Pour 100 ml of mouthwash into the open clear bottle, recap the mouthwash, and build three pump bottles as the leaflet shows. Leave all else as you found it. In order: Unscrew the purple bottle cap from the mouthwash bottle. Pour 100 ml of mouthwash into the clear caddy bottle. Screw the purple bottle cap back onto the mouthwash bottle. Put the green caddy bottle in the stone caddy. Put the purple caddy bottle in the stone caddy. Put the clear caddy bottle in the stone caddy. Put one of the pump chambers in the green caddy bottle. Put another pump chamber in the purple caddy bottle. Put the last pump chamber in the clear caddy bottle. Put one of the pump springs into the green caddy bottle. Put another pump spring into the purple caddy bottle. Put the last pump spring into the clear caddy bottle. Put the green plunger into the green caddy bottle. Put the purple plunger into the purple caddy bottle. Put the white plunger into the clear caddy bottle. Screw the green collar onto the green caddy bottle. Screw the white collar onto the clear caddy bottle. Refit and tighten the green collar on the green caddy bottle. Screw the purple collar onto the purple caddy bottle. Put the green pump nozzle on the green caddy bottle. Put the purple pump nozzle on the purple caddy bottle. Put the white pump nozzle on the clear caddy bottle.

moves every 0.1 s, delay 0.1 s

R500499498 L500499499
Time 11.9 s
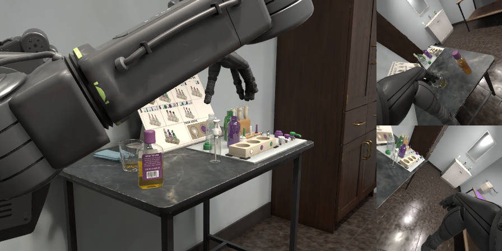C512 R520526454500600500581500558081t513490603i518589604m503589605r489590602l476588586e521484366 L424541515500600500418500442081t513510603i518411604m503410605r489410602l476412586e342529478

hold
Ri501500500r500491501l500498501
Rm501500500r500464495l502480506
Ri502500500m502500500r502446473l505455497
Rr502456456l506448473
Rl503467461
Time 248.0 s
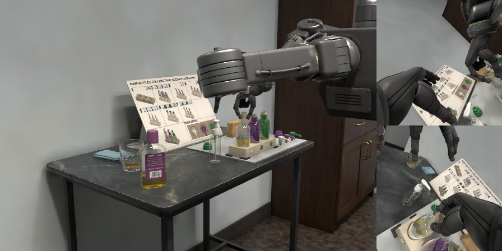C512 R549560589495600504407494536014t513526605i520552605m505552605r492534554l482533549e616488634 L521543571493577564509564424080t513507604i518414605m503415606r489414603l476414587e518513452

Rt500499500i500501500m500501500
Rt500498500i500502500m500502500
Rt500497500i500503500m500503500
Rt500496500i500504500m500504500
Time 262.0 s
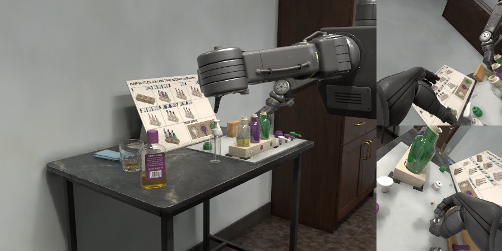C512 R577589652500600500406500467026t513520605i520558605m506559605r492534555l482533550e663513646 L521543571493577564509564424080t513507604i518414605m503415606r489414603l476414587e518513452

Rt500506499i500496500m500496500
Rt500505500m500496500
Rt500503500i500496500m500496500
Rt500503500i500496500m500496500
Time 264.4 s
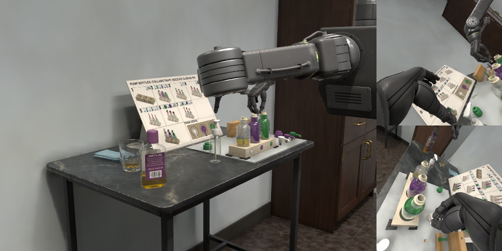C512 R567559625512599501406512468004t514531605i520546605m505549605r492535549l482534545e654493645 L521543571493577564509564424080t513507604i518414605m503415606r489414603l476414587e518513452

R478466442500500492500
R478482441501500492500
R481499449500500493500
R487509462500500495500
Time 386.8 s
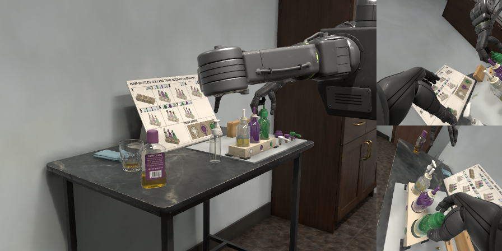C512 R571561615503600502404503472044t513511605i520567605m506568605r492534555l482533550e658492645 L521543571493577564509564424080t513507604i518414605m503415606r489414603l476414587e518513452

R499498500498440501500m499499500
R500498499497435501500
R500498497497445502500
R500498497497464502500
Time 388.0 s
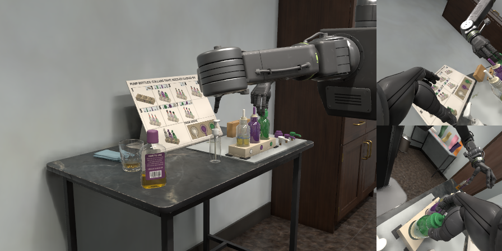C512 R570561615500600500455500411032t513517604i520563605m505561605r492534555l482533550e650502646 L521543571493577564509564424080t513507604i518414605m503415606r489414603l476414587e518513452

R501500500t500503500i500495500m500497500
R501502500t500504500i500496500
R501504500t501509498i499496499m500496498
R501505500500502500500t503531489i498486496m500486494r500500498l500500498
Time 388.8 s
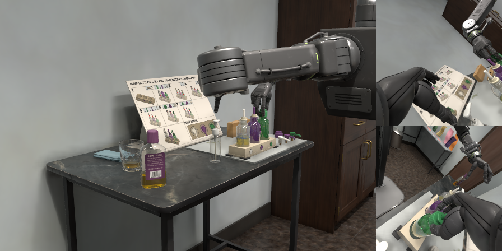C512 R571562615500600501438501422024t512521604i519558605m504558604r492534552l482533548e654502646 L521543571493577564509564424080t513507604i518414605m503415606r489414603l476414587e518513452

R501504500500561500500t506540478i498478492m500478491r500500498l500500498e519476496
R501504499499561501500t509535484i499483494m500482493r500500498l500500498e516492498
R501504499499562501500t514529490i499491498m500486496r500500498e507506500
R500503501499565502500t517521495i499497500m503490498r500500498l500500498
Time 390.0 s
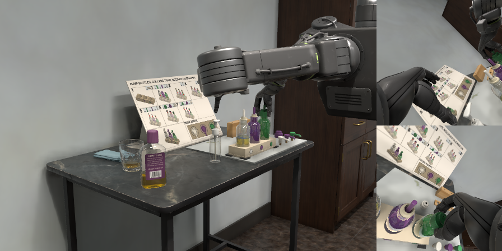C512 R570563615501600498470502595025t503519604i521555605m506559606r492536548l482535544e627480636 L521543571493577564509564424080t513507604i518414605m503415606r489414603l476414587e518513452

R503500502503556500500t509506500i499499500m499494499r500499502l500499502e447462451
R502499501502535500500t508506500r500499502
Rt506506500r500499503l501499502
Rm500496499
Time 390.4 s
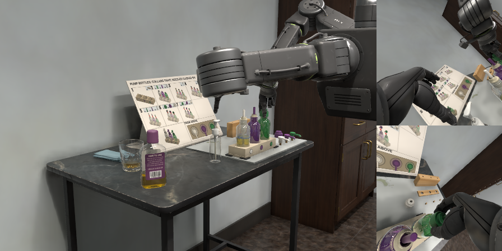C512 R571563615500600500518500598026t510518605i520556605m505558606r492534550l482534546e614471624 L520543571493577564509564424080t513507604i518414605m503415606r489414603l476414587e518513452

Rt502505499r500500502l500500502
Rr500500502
hold
Rl500500501
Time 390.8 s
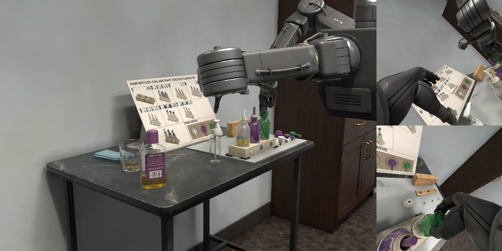C512 R571563615500600500519500598028t511517605i521556605m506558606r492534553l482534548e614471624 L521543571493577564509564424080t513507604i518414605m503415606r489414603l476414587e518513452

Rm500497499
R502497500t500503500i500499500m500498500e499496496
R502493500t500499500i500501500m500501500l500500499e500491493
R501492500501495500500i500501500e500485490
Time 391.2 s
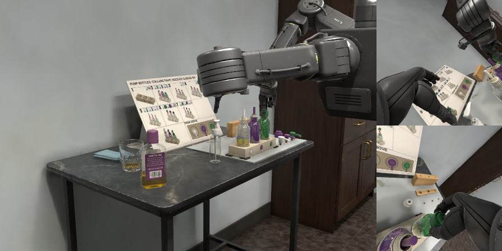C512 R571563615500600500519500598029t511516605i521557606m506559607r492534553l482533548e614469623 L521543571493577564509564424080t513507604i518414605m503415606r489414603l476414587e518513452

R501494500501488500500t500498500i500502500m500502500e503486492
R501497500500472500500t500498500i500503500m500502500e512488499
R501499500500455500500t500496500i500504500m500504500e526494513
R501499500499441500500t501494500i500509500m500508499r500500501l500500501e543504528
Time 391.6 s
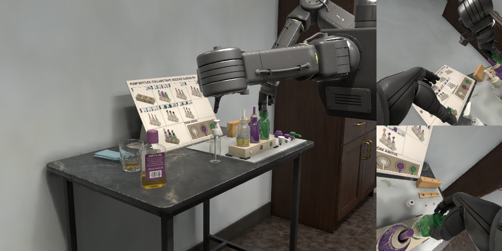C512 R570561616500600500494500600035t511514605i521560606m506562607r492534553l482533547e617465622 L520543571493577564509564424080t513507604i518414605m503415606r489414603l476414587e518513452

R502500499499433500500t502497500m500506499e560523545
R502499499499430500500i499505500r500500502l501499502e575542553
R502499499500429501500e583556551
R502499500500429501500l500500501e583560540
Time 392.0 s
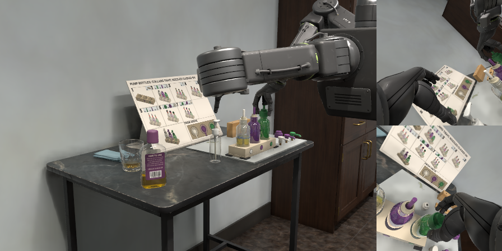C512 R570561615502600499427502569044t512511605i520567606m506567606r492534555l482533549e637475637 L521543571493577564509564424080t513507604i518414605m503415606r489414603l476414587e518512452

R502500501500429502500t500501500l500500501e574557527
R502500502500433502500e554537514
R501499502500438502500
R500498502500442503500e517515503
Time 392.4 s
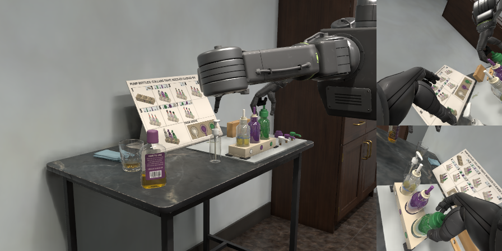C512 R571562615503600501400503500044t512511605i520567606m506567606r492534555l482533550e656488644 L521543571493577564509564424080t513507604i518414605m503415606r489414603l476414587e518512452

R498498502499443502500e508529506
R498497501498443502500
R500498500497439501500
R501498499497435501500
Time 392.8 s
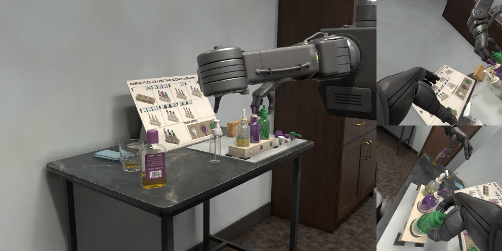C512 R571561616502600502420503441043t512511605i520567606m506567606r492534555l482533550e656496646 L521543571493577564509564424080t513507604i518414605m503415606r489414603l476414587e518512452

R501498497497446502500
R500498497497466502500
hold
hold
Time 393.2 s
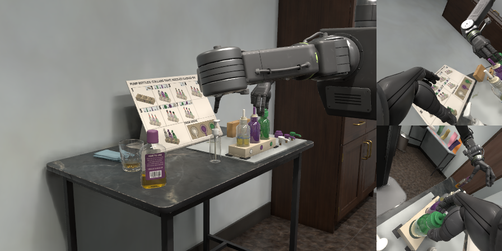C512 R570561615500600500455500411043t512511605i520567606m506567606r492534555l482533550e650502646 L521543571493577564509564424080t513507604i518414605m503415606r489414603l476414587e518512452

hold
hold
R501499499
R501498498500502500500
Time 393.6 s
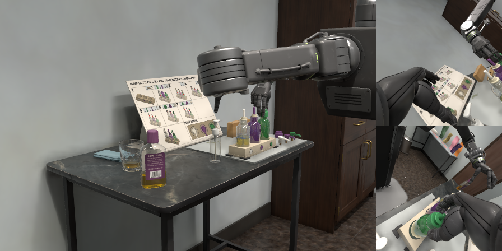C512 R570561615500600500456500410043t512511605i520567606m506567606r492534555l482533550e650502646 L521543571493577564509564424080t513507604i518414605m503415606r489414603l476414587e518512452

R502498499500511500500
R502498499500523500500
R502499500501541500500
R501500500501555500500e525480497
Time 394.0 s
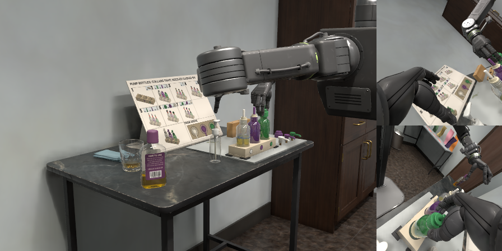C512 R571561615501600501438501422043t512511605i520567606m506567606r492534555l482533550e654501646 L521543571493577564509564424080t513507604i518414605m503415606r489414603l476414587e518512452

R501499500500562501500
R501498498499562501500e514489497
R500498497499564502500
R499498498500567502500
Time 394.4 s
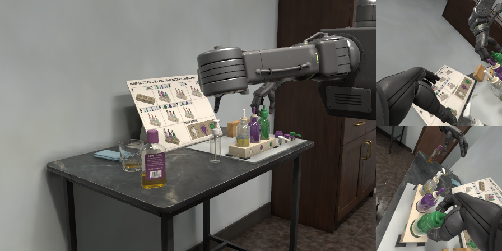C512 R571561615503600500402503478043t512511605i520567606m506567606r492534555l482533550e660496645 L521543571493577564509564424080t513507604i518414605m503415606r489414603l476414587e518513452

R498497500501570503500
R498496500502572504500e461503502
R498497500502572503500e442486496
R499498499502571502500e426461485
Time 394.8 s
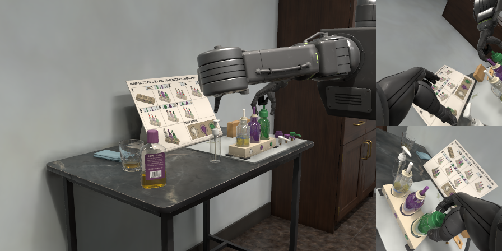C512 R571561615502600499415502553043t512511605i520567606m506567606r492534555l482533550e650497646 L521543571493577564509564424080t513507604i518414605m503415606r489414603l476414587e518512452

R500498501502556501500e435454480
R501497502503535501500
hold
hold
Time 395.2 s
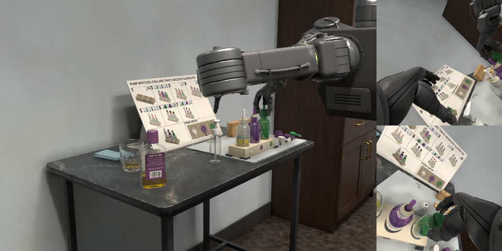C512 R570561615500600500450500586043t512511605i520567606m506567606r492534555l482533550e635486641 L520543571493577564509564424080t513507604i518414605m503415606r489414603l476414587e518513452

hold
hold
hold
Rt500504500i500496500m500496500
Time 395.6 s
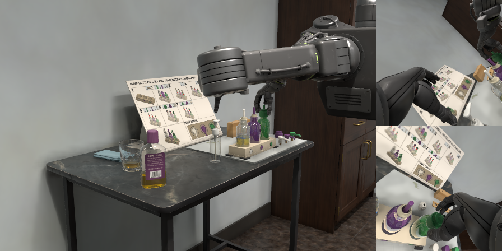C512 R571561615500600500451500587043t512511605i520567606m506567606r492534555l482533550e634485640 L521543571493577564509564424080t513507604i518414605m503415606r489414603l476414587e518513452

Rt500505500i500495500m500494500e497495497
R501500500i500495500
Rt500505500i500494500m500494500
Rt500503499i500498499m500498499
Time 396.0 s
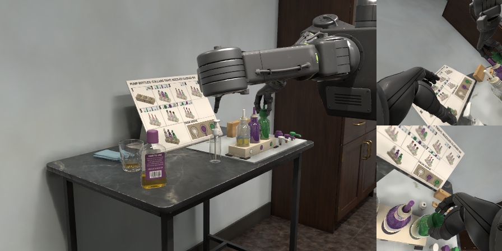C512 R571561615500600500451500587032t513516605i520562606m506561606r492534555l482533550e634484640 L521543571493577564509564424080t513507604i518414605m503415606r489414603l476414587e518513452

R501499500500501500500t501519495i499490498m499491497r500500499l500500499
Rt504534486i498483494m499484493r500500497l500500498
Rt506545475i497475491m499477489
R501499499500500500500m499477489l501500498
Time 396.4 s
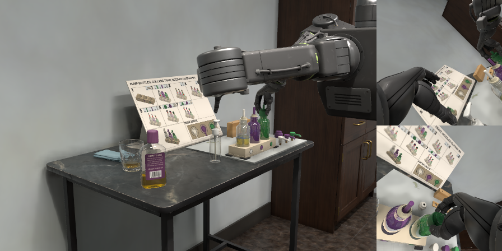C512 R571561615500600500452500587025t513521604i519559605m506559605r492534553l482533548e633484640 L521543571493577564509564424080t513507604i518414605m503415606r489414603l476414587e518513452

Rt505541478i498476491m498477490r500500498l501501498
Rt504537482i499479493m498480492r500500498
R501500500t502529488i500483495m503485494r499500498l500500498
Rt499522493i500488497m504490497r499500498l500500498
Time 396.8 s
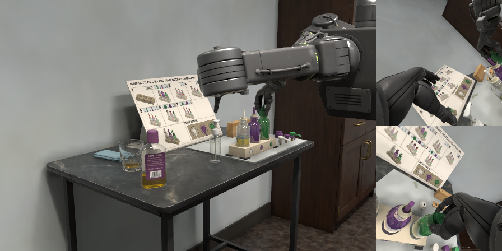C512 R571561615500600500451500587025t514521604i519559605m502558605r492534551l483533546e633484640 L521543571493577564509564424080t513507604i518414605m503415606r489414603l476414587e518513452

R501501500t497514496i500492498m503493498r500500498
R501502500500497500500t497510498i500494499m502495499r500501498l500500498
R501502500500487500500t498507498i499496499m501497499r500501498l500501498e510499502
R501501500500473500500t499505499i499498500m500498499l500501499
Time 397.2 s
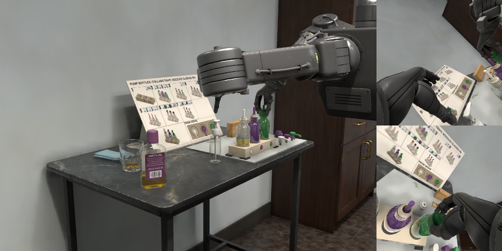C512 R570561615500600500448500586027t512519604i520558605m505559605r492535548l482534544e634484640 L521543571493577564509564424080t513507604i518414605m503415606r489414603l476414587e518513452

R501501499500455500500r500501500
R502501499499442500500t500510498i500496499m500495499e557519513
R502501499499433500500t500519495i499491498m500491498l500500501e563526513
R503500500499431500500t502529490i499486496m500486495e555528509
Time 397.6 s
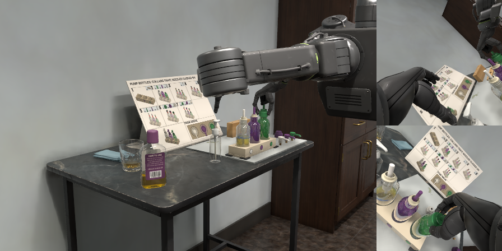C512 R571561615502600500411502545025t512521604i520558605m505558605r492536548l482534544e649487644 L521543571493577564509564424080t513507604i518414605m503415606r489414603l476414587e518513452

R502499500500433501500r500500499l500501500
R501499501500437502500t501524492i498488497l500501499e521509501
R499499501499441502500t501521493i498490497m500490496e510518503
R499499501499442502500t500517495i498492498m500492498r500501499
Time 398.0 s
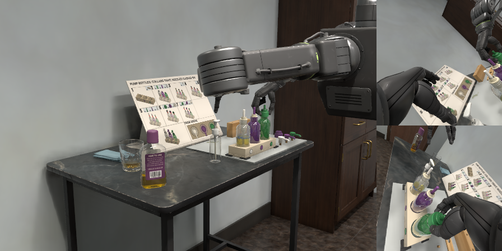C512 R571561615503600501403503476025t512520604i520558605m505559605r492536548l482535543e658492645 L521543571493577564509564424080t513507604i518414605m503415606r489414603l476414587e518513452

R500499500498440502500t499511497i499495499m500495499
R500499499497435502500t500508498i499497499m501496499
R500498498497439501500t499506499i500498500m501497500
R500498497497457501500t499507499m501496499r500499501
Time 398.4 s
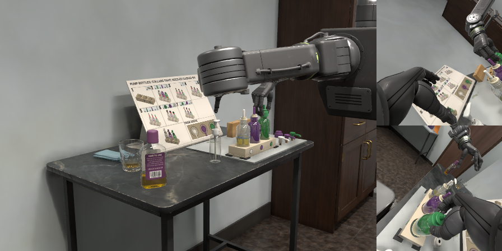C512 R571561615502600502439502421027t512519604i520558605m506559605r492537547l482535543e653500646 L521543571493577564509564424080t513507604i518414605m503415606r489414603l476414587e518512452

R500498497498476501500t500513497i499494499m500493498l500499501
Rt502519494i499491497m499490496
Rt502517496i499492498m499491497
Rt502516496i499493498r499501499l500501499
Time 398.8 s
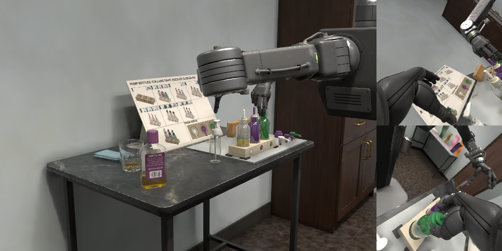C512 R571561615500600500456500410026t511520604i520558605m505559605r492536548l482534544e650502646 L521543571493577564509564424080t513507604i518414605m503415606r489414603l476414587e518512452

R501500500t502519495i498491498m500489497
Rt502518496i498492498m500490497
R501498500t502517496m500491497
R501496500t502515496i499493498m500492497
